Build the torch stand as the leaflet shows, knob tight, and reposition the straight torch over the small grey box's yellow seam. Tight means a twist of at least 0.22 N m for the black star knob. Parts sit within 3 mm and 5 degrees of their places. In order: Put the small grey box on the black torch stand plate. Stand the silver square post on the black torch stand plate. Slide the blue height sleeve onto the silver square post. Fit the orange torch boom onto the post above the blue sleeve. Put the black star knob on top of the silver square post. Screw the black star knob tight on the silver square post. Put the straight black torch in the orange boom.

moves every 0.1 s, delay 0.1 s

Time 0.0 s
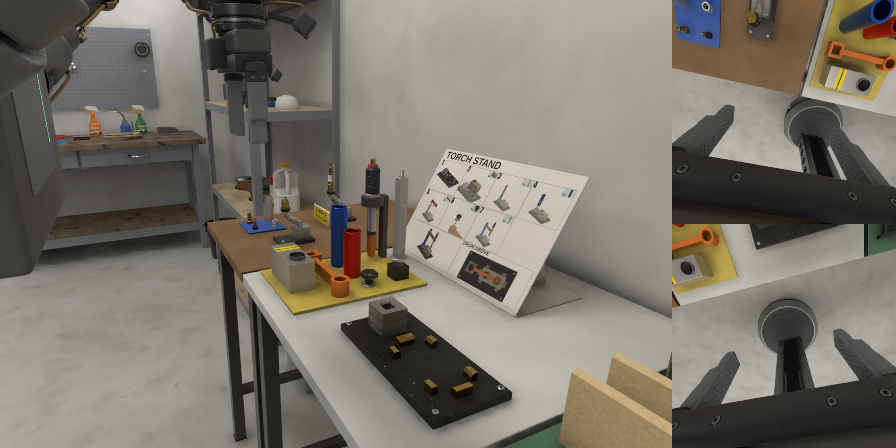C517 R471519409500600500542500409110e497447353 L448532522500600500542500409110e388441518

hold
R500498500 L500498500
R500493500e500493500 L500493500e500493500
R500485500e500485500 L500485500e500485500
R500478499e500478500 L500477500e500478500
R499473499e499475499 L500472499e499475499
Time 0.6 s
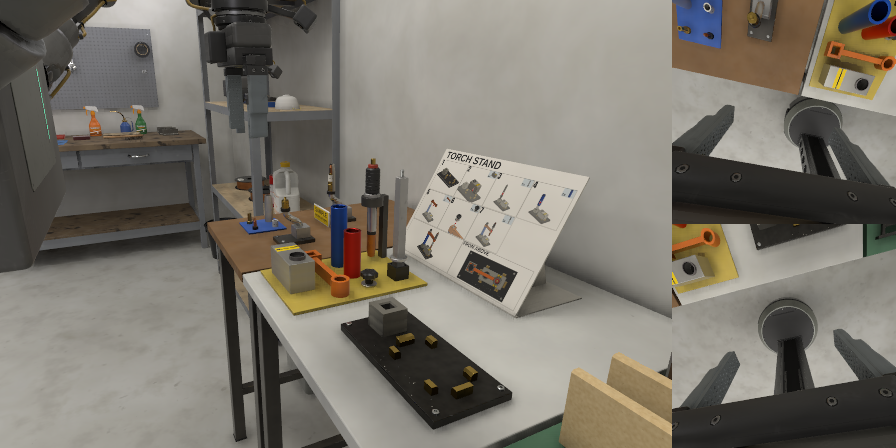C517 R471516409500600500542500409110e497444353 L449530522500600500542500409110e388439518

R500472499e498474499 L500472499e499475498
R500476500e499477500 L500476499e500477499
R500479500e500479500 L500479500e500478500
R500479500e500479501 L500479500e500478500
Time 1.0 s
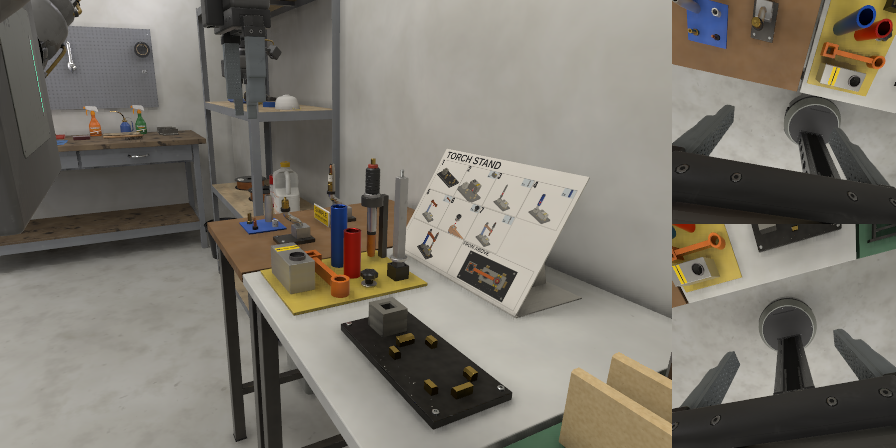C517 R471504408500600500542500409110e496432353 L448518522500600500542500409110e388427518

R500479500e500479500 L500479500e500479500
R500477500e500478500 L500477500e500478500
R499477500e500478500 L500477500e500478500
R499479499e500479500 L499479499e500479501
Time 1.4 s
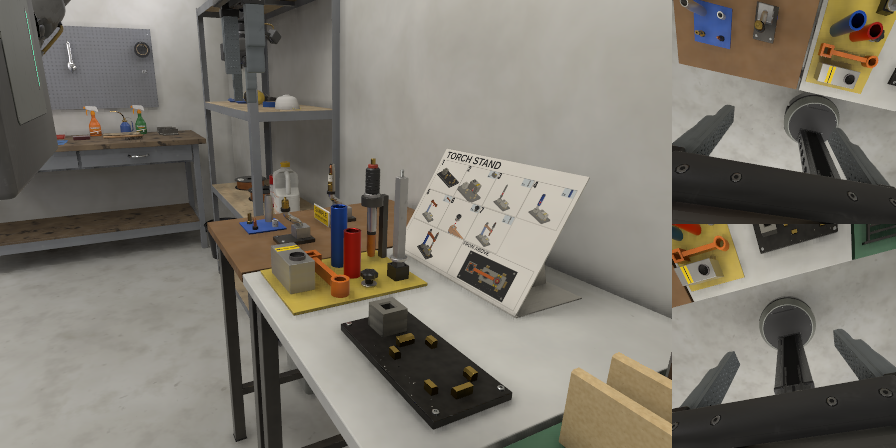C517 R471496409500600500542500409110e496425352 L449510522500600500542500409110e388420518

R500480500e500479500 L500479499e500479500
R501482500e501480500 L500482500e501480501
R500486500e503484501 L500487501e501483502
L500494500
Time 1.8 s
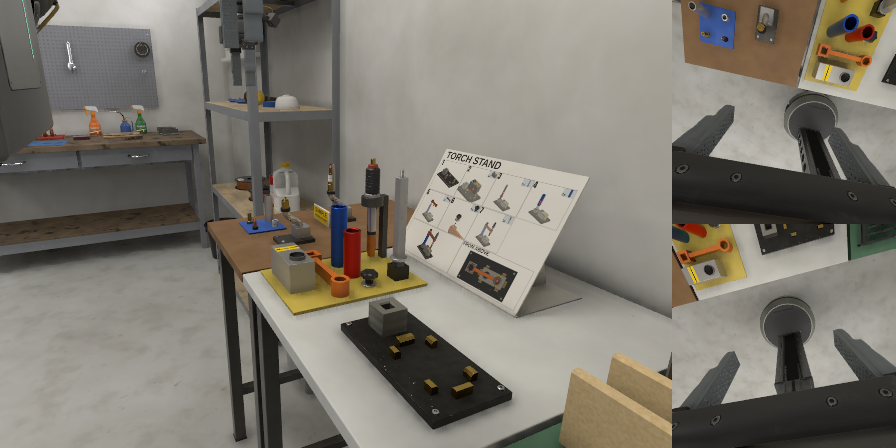C517 R471487409500600500542500409110e497415353 L449501522500600500542500409110e388410518

R500499500
L500500500
hold
hold
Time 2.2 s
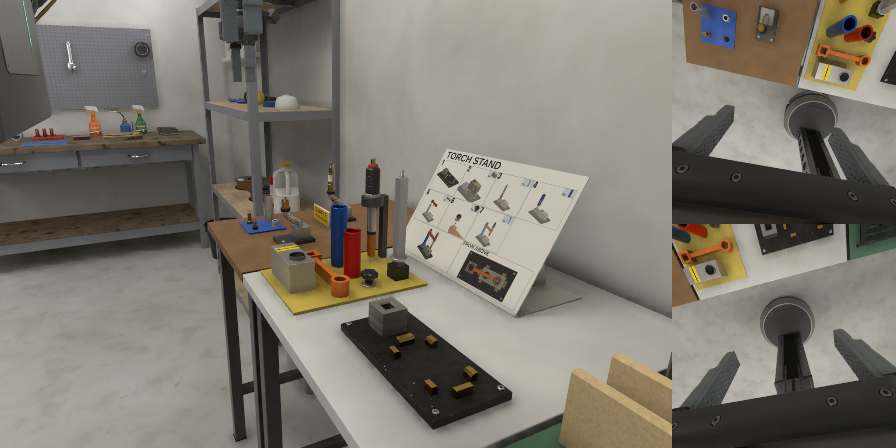C517 R471487409500600500542500409110e497415353 L449501522500600500542500409110e388410518

hold
B500500496
B500500485
B500500469
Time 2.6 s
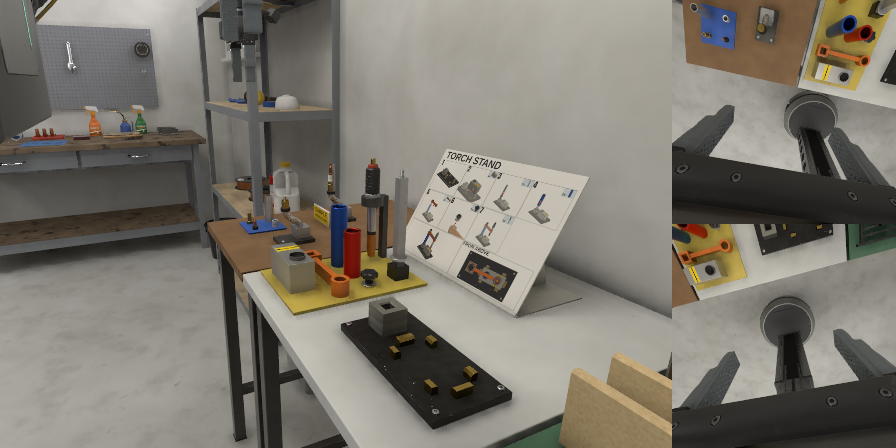C517 R471487408500600500542500409110e497415353 L449501522500600500542500409110e389410518

R501500498 L502499498 B500500454
L503499496 B500500442
R502500496 L503499496 B500500432
B500500425
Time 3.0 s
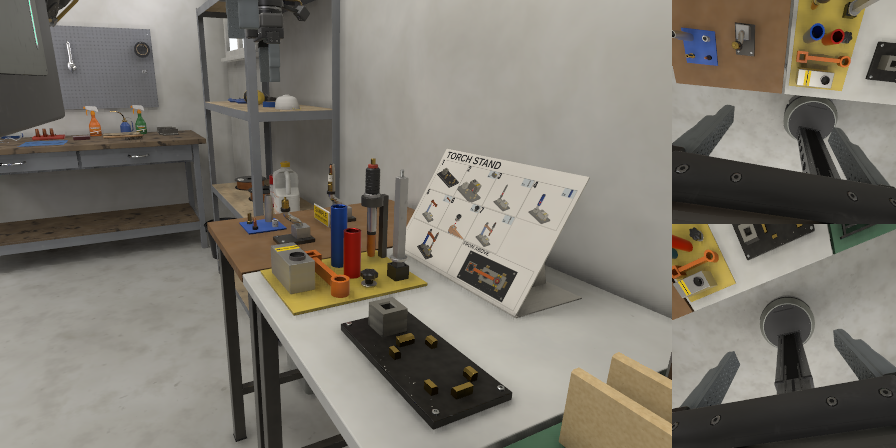C517 R475487392500600500526500404110e491415333 L472501508500600500526500404110e412410514

B500500423
B500500423
B500500427
B500500436
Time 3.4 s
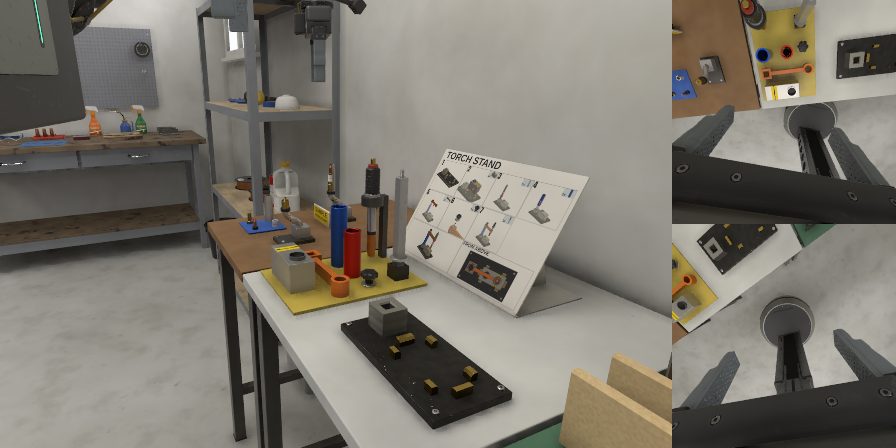C517 R475487371500600500505500400110e478415310 L497500485500600500505500400110e440409504

B500500445
B500500457
L499500502 B500500473
B500500488
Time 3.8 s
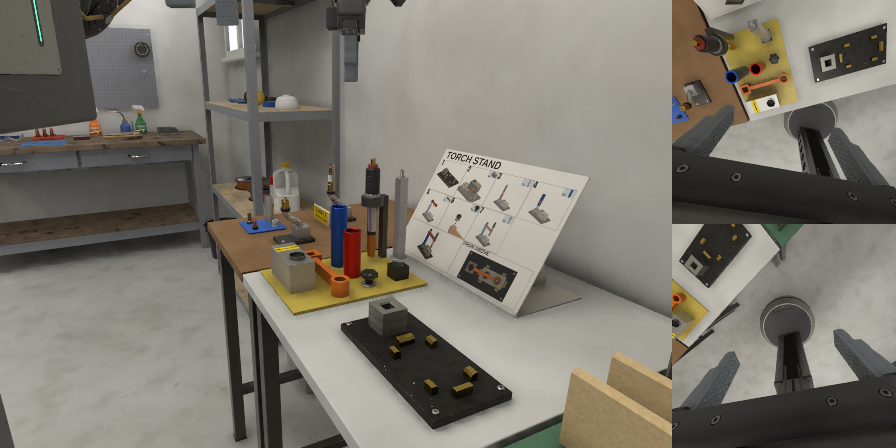C517 R473487358500600500492500400110e468415298 L510500469500600500492500400110e455409495

R499499504 L498500504
hold
R500500502
hold
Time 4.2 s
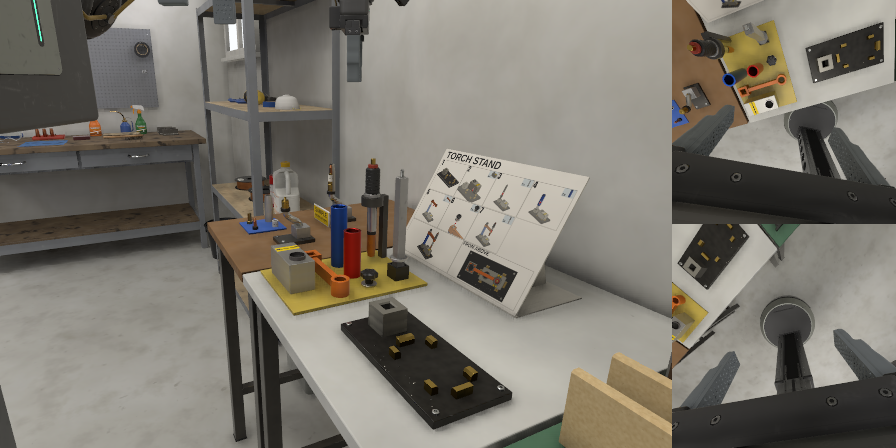C517 R473487359500600500492500400110e468415298 L510501470500600500492500400110e456410495

hold
hold
hold
hold
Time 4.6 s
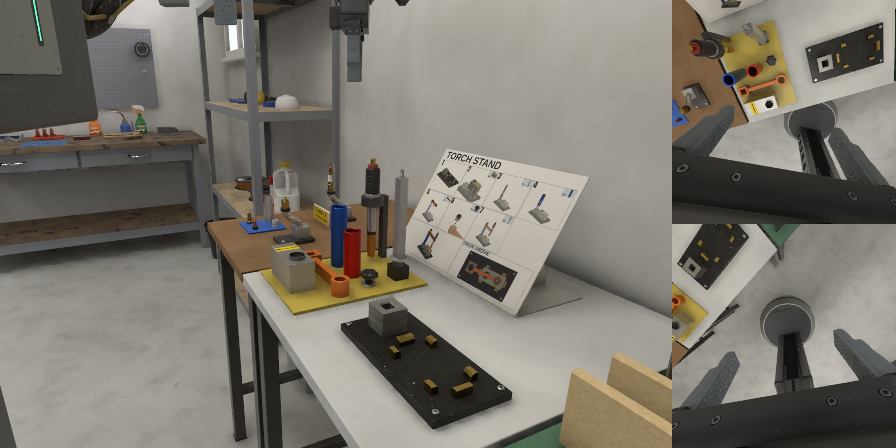C517 R473487359500600500492500400110e468415298 L510500469500600500492500400110e455409495

hold
L500500501
L500500503500499499500
L499500509500498499500
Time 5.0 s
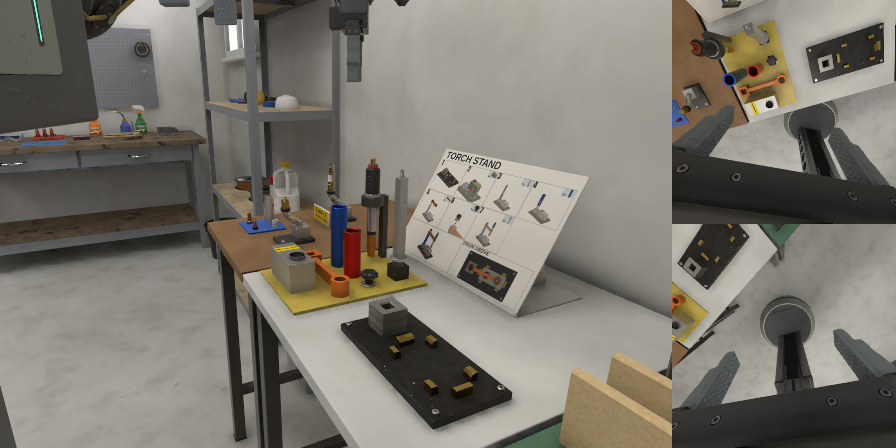C517 R473487359500600500492500400110e468415298 L510501470500600500492500400110e455410496

L497500517499497498500
L496502526499496497500e484502517
L494504533499495496500e479503521
L491506539498494495500e475505525
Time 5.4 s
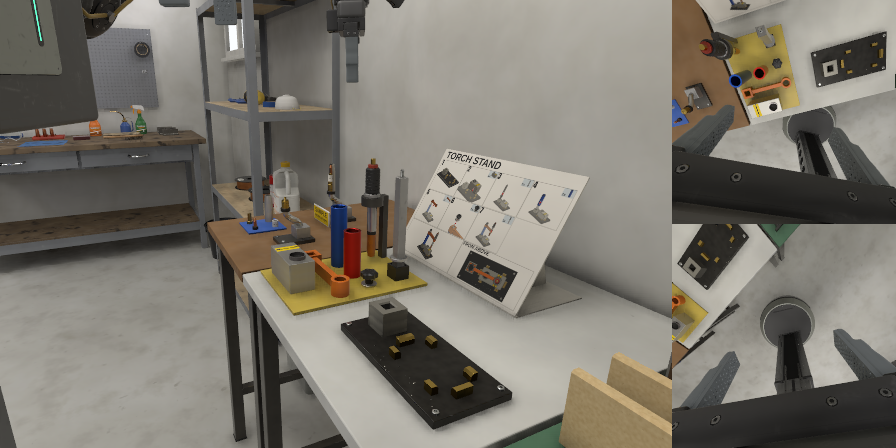C517 R473487359500600500492500400110e468415298 L509501479504600499498499400110e450411502

L488508541498493495500e471508529
L485510545498492494500e468511530
L482513546499493495500e466514530
L479518546498494495500e464519531
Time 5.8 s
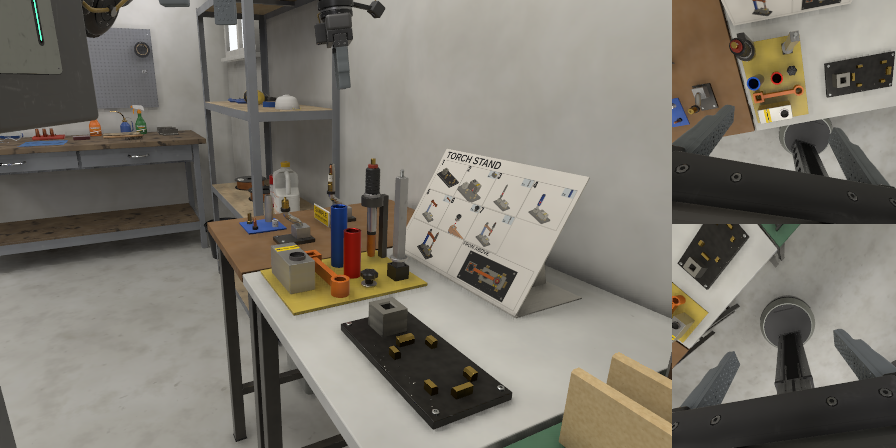C517 R473487359500600500492500400110e468415298 L503505496512599497507496400110e437415514

L476525544498494495500e464524531
L473532539497494496500e464529530
L472539531496495497500e466535529
L472543523496498498500e468539527
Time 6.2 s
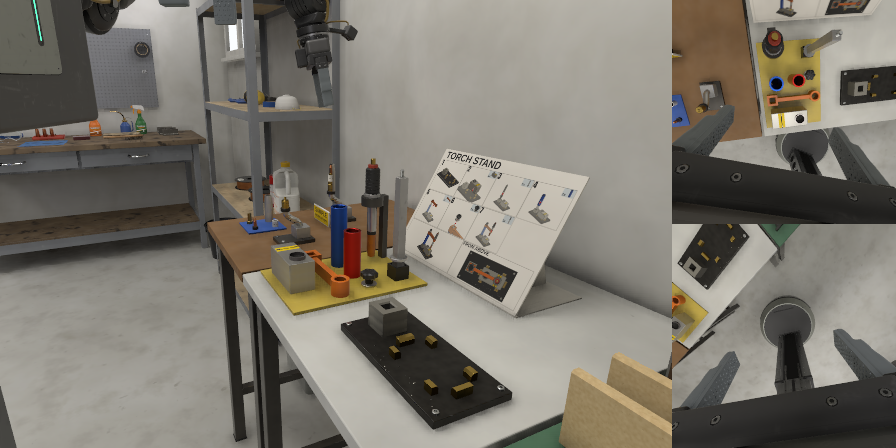C517 R473487359500600500492500400110e468415298 L493518512518598493514490402110e422427526

L471544519497501498500
L471543515499504500500e475537518
L472545509500506501500e482537514
L474547501500509502500e487540512
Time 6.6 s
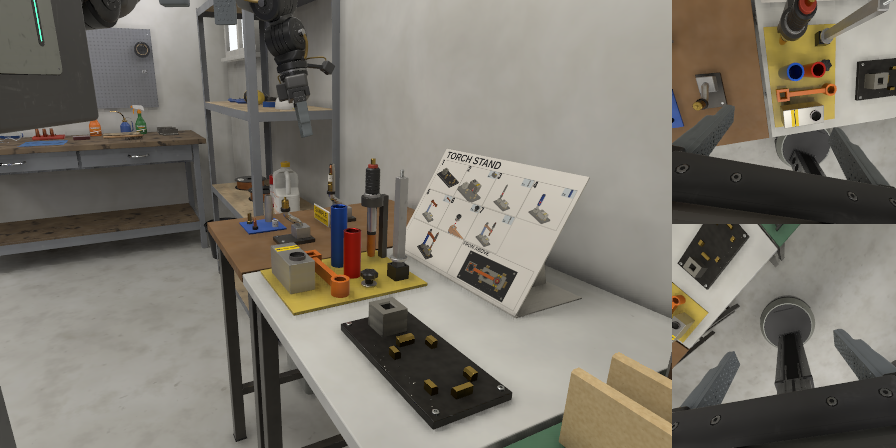C517 R473487359500600500492500400110e468415298 L481535519519598489510487401110e412442534

L478549492499511502500e493544510
L482549485499513502500e497543508
L485547479499515502500e503542505
L488545473499518502500e509539503
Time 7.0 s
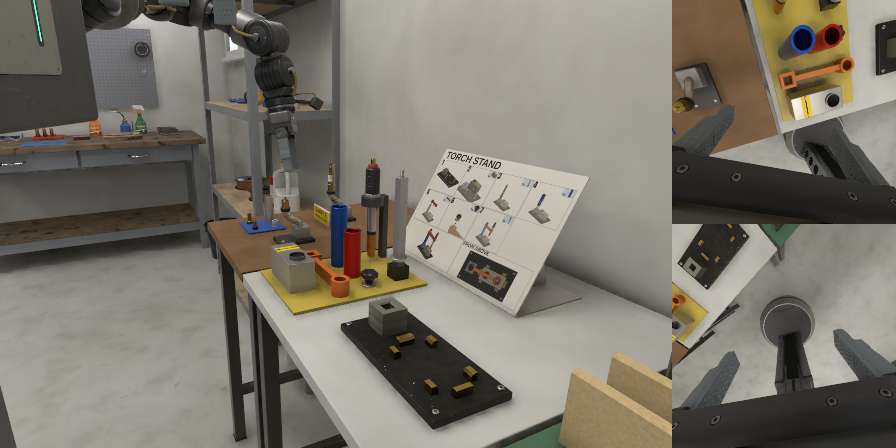C517 R473487359500600500492500400110e468415298 L474555514514598484492485401110e411460538

L492540470500520502500e516535500
L495537468501521502500
Re500500499 L497532468501522501500e522530496
L500528469502522500500e525526494
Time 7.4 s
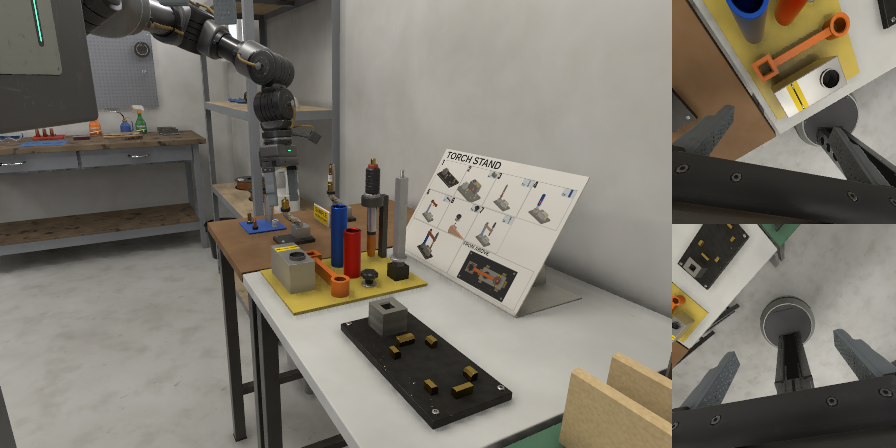C517 R473487359500600500492500400110e468415298 L471570502507598482466485407110e417473537

L502524471503525500500e530521492
L502522473504525500500e531517491
L503515480505523500500e528511491
L504511483505521499500e527505491
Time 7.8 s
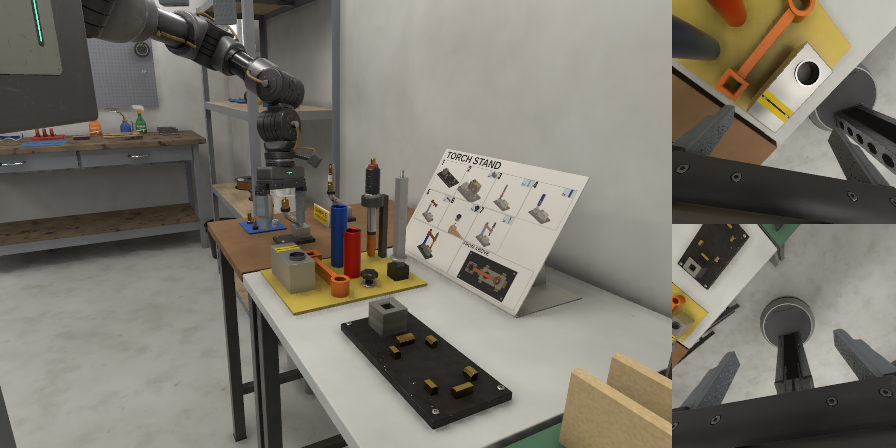C517 R473487359500600500492500400110e468415298 L472579492502599485437490423110e429480534

L505508487505520499500e527503490
L505505491506518499500e524500491
L505504494506517500500e523499491
L505502497505515500500e519498492
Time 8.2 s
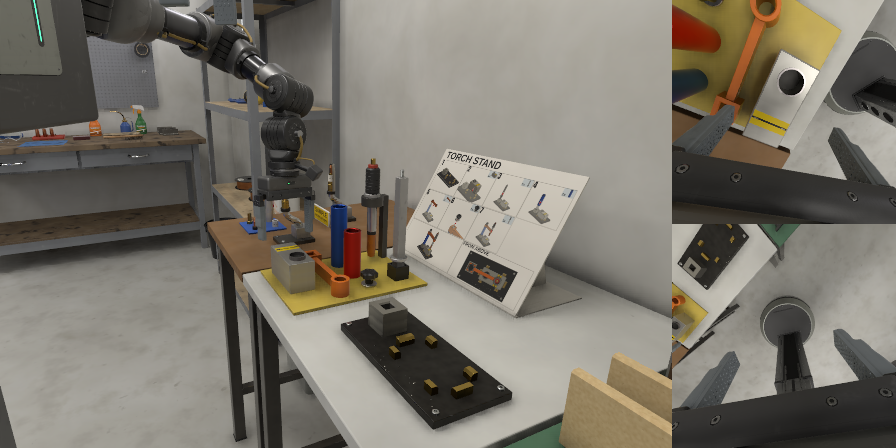C517 R473487359500600500492500400110e468415298 L474581487500600493419496442110e439480530

L505501499505513499500e516497493
L504500500504510499500e511497495
L503500500503508500500e511496495
L502500500503505500500
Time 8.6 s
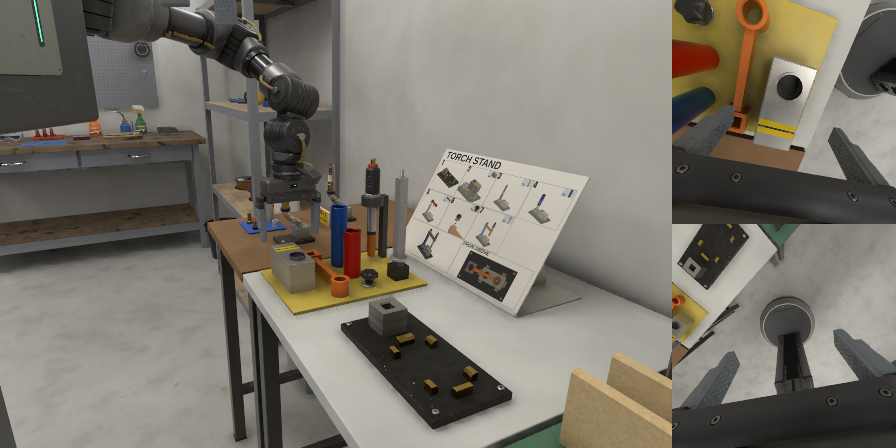C517 R473487359500600500492500400110e468415298 L476582487500600498412499453110e443479528

L501500500502503500500
hold
hold
hold
L500507500500500500470
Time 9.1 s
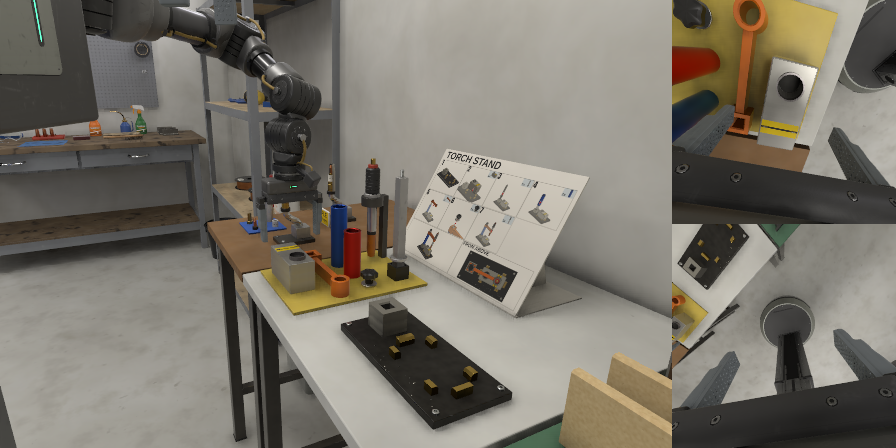C517 R473487359500600500492500400110e468415298 L477582487500600500410500457110e445479527

L501515500
L500524499
L501529499
L500528500500500499500
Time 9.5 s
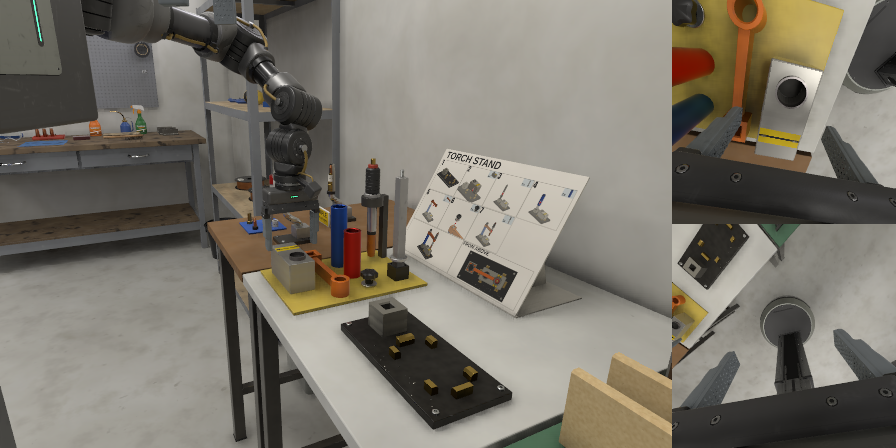C517 R473487359500600500492500400110e468415298 L477590487499600500410500457080e448483525

L500523500
L499516500
L499512500
hold
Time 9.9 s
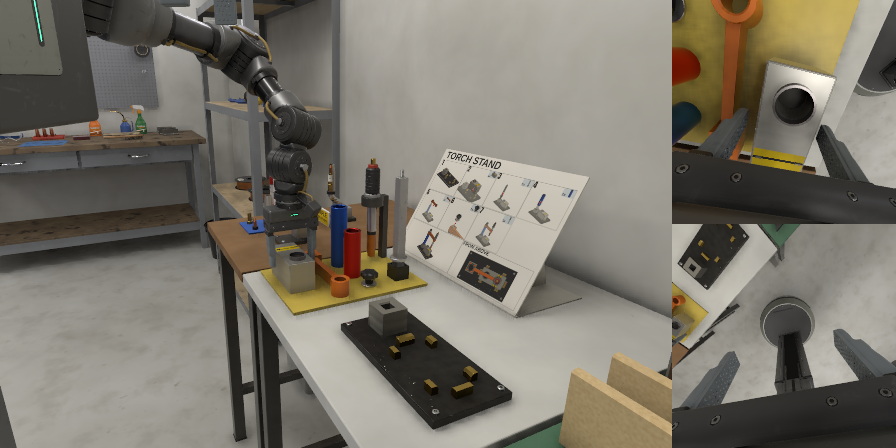C517 R473487359500600500492500400110e468415298 L477598487500600500410500457080e449487524

L500502500
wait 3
L500500500500500500460
L500500500500500500460
L500500500500500500460
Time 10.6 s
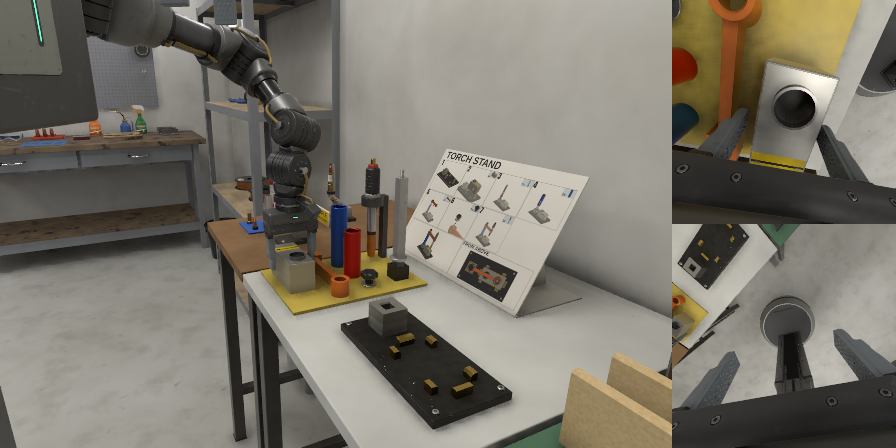C517 R473487359500600500492500400110e468415298 L477599487500600500410500457073e449487524

L500499500500500500460
L500499500500500500490
L500499500500499500490
L500496500500499500490
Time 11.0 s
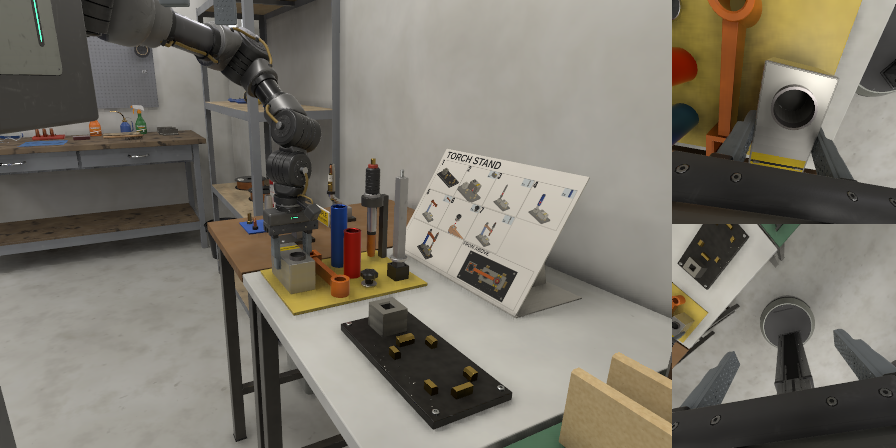C517 R473487359500600500492500400110e468415298 L477599487500600500410500457058e449487524

L500490499
L502484494500502500500
L504481485500505500500
L508480473500512500500e517493491
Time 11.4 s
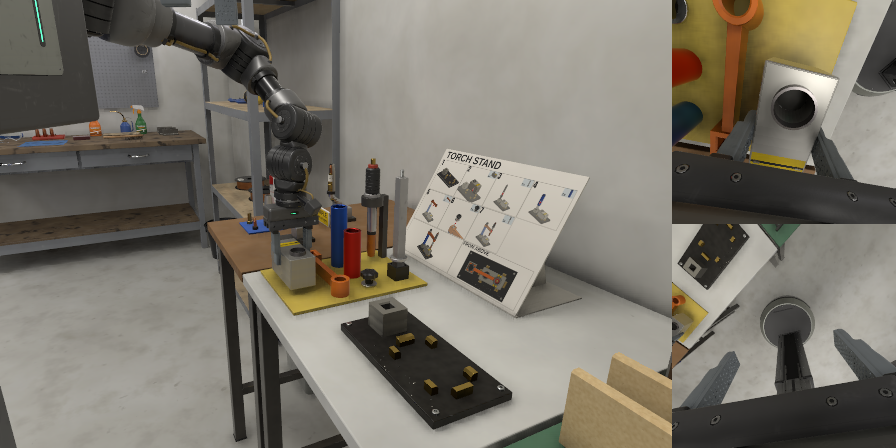C517 R473487359500600500492500400110e468415298 L477594485500600500409500459058e449486524

L512481465500522500500e526494484
L516482460500531500500e531496479
L516484460500537500500e532497476
L518485460500540500500e533496473
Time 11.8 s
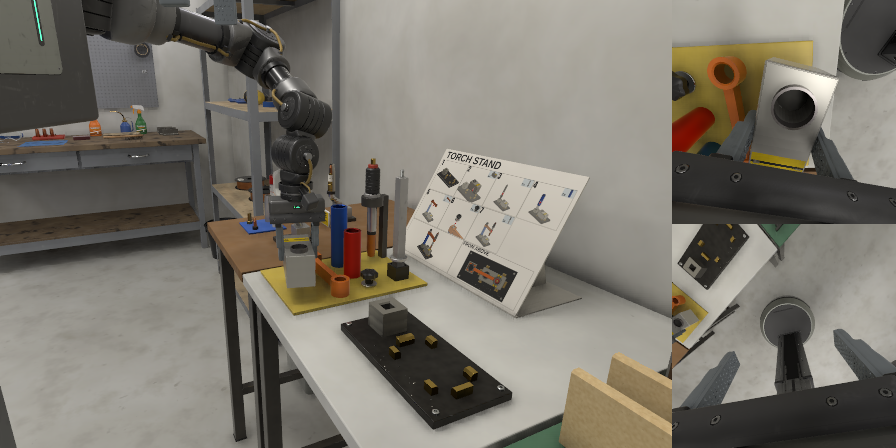C517 R473487359500600500492500400110e468415298 L483588470500600500400500497058e461484516

L518486461500540500500e533495470
L520487461500540500500e533493468
L521488462500540500500
L523488462500539500500
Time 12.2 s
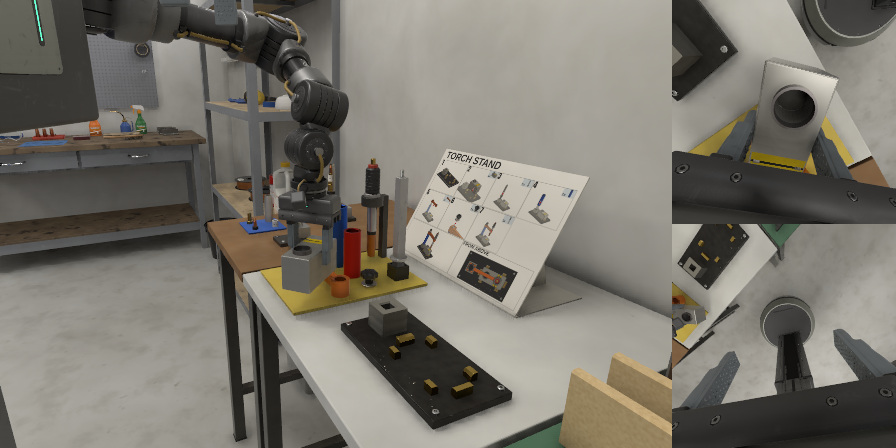C517 R473487359500600500492500400110e468415298 L491583455500600500414500551058e474482504

L524488462500539500500
L525489463500539500500
L525490465500540499500
L526491464500540499500e522489462
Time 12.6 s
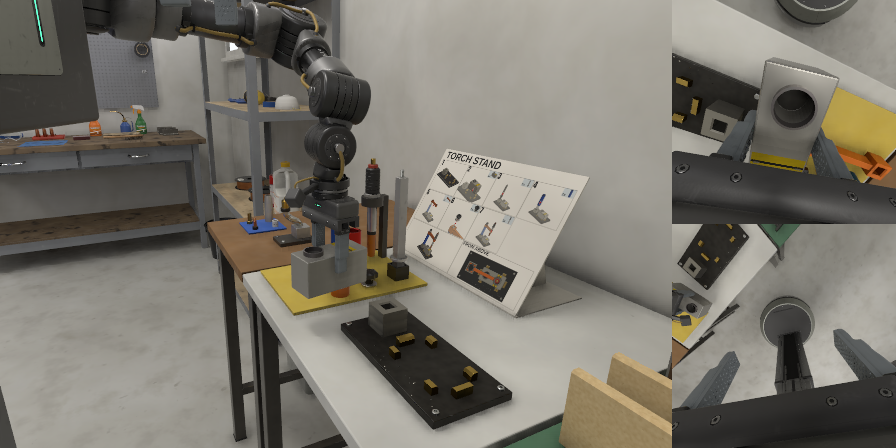C517 R473487359500600500492500400110e468415298 L501580440500600500454499589058e484479489

L527493465500540500500e521489459
L530493465500540500500e519490458
L530494466500540500500e516493459
L531496467500540499500e514493458
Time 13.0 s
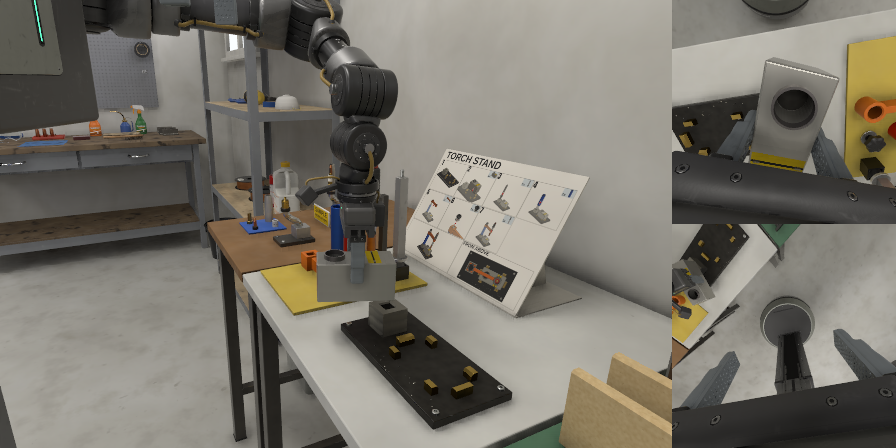C517 R473487359500600500492500400110e468415298 L513578427499600501508499600058e491476473

L531498468500540499500e512492456
L532500470500540499500
L533502471500540500500
L533507472500539500500
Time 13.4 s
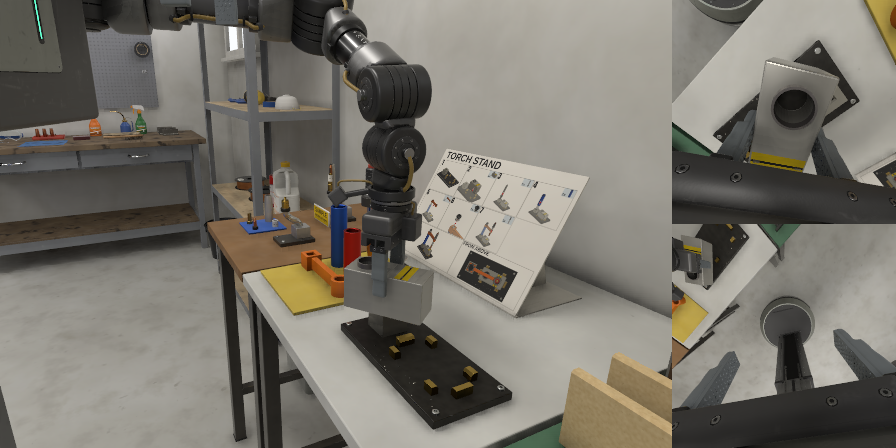C517 R473487359500600500492500400110e468415298 L525579414500600501560500580058e496475454

L532511474500537499500
L527516479500530499500e499522459
L521520486500521499500e496530467
L512522493500512500500e495531474
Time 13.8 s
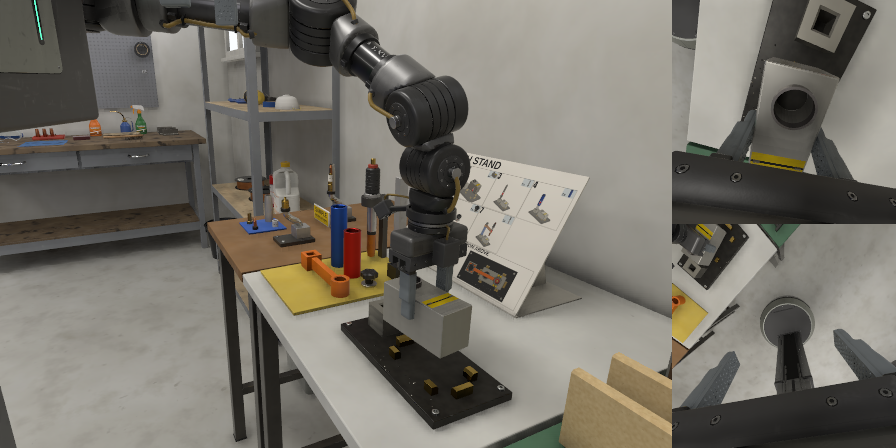C517 R473487359500600500492500400110e468415298 L537586405500600501588500548058e495482437

L506517497e495521483
L501511500500502500500e497512492
Le500504498
hold
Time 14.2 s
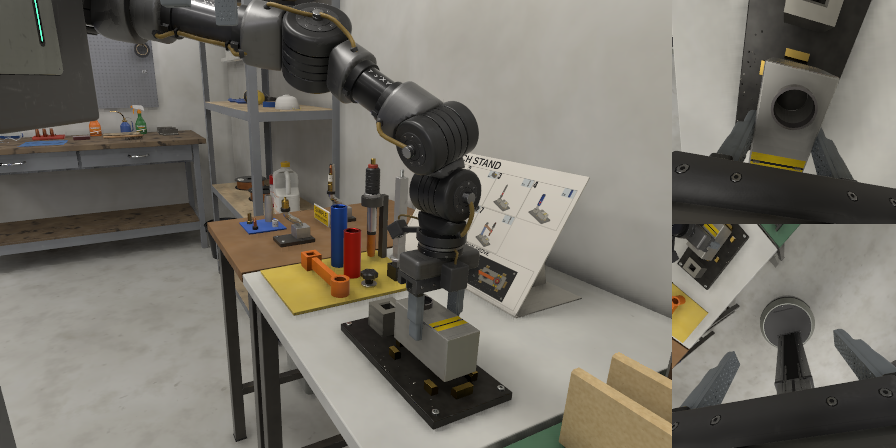C517 R474487359500600500492500400110e468415298 L539591404500600501590500543058e493489432

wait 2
L500498500
L500500499
L499503499499501499500
L498504499
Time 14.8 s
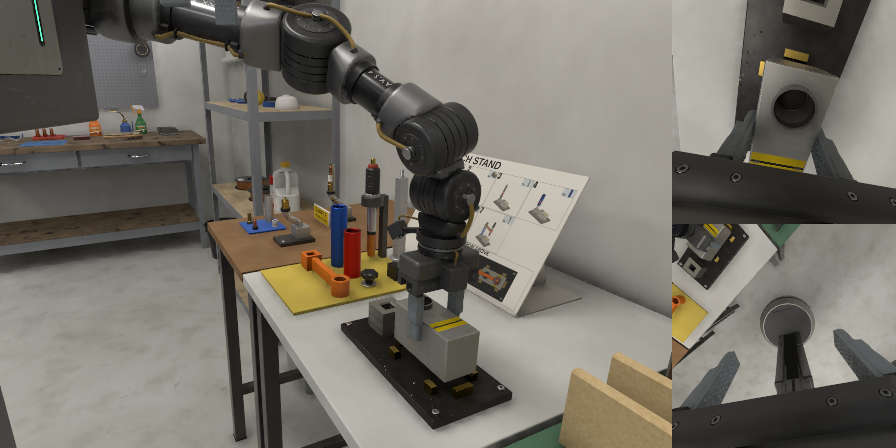C517 R473487359500600500492500400110e468415298 L539592404500600501590500543058e493489432

L499504500
L499504499
L499504500
L500503500
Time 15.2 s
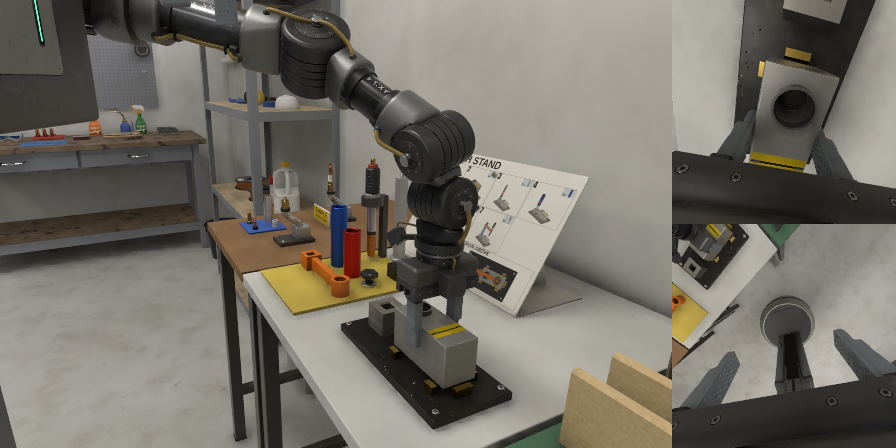C517 R473487359500600500492500400110e468415298 L538595404501600500590500543058e493491431

L500503500
L500504499
L499504500
hold
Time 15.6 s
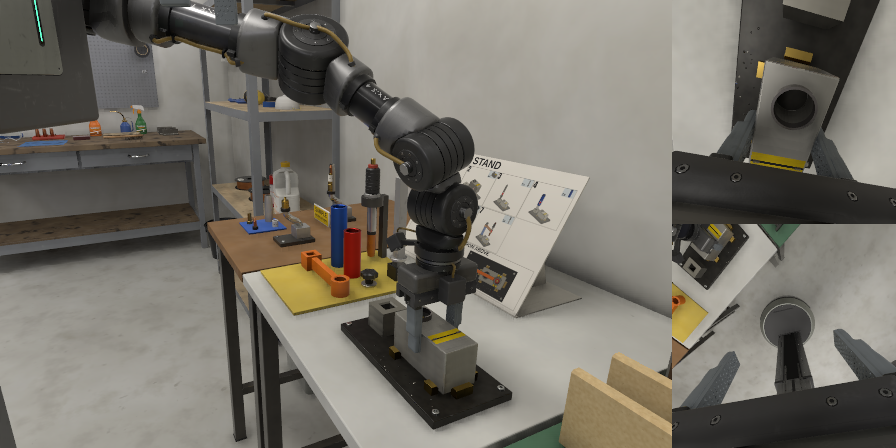C517 R473487359500600500492500400110e468415298 L539597404501600500590500543058e492493430

hold
L499502500500500500522
hold
hold
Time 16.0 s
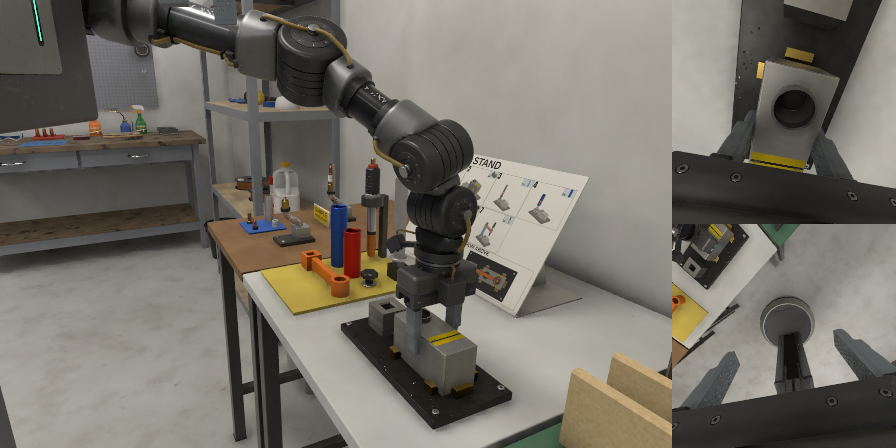C517 R473487359500600500492500400110e468415298 L538597404500600500590500543058e492493430

hold
hold
L500500500
L500495500
